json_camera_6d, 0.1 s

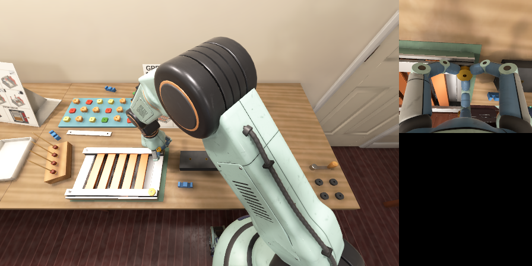R -177 78 724, 0 54 84, 89 38 -25, 21, tips 0 -19 131, 15 9 131, -16 9 131. Base. Head 0 57. Camera 696, 0 -54 -84
{"arm": {"position": [-0.177, 0.078, 0.724], "rotation": [0.454, -0.747, 0.486, 0.891, 0.381, -0.246], "gripper": 0.021, "thumb": [0.000, -0.019, 0.131], "index": [0.015, 0.009, 0.131], "middle": [-0.016, 0.009, 0.131]}, "base": [0.000, 0.000, 0.000], "head": [0.001, 1.002]}

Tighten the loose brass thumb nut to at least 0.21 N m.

{"arm": {"position": [-0.179, 0.078, 0.722], "rotation": [0.358, -0.783, 0.509, 0.934, 0.301, -0.194], "gripper": 0.007, "thumb": [0.000, -0.017, 0.130], "index": [0.012, 0.007, 0.129], "middle": [-0.013, 0.006, 0.129]}, "base": [0.000, 0.000, 0.000], "head": [0.002, 1.001]}
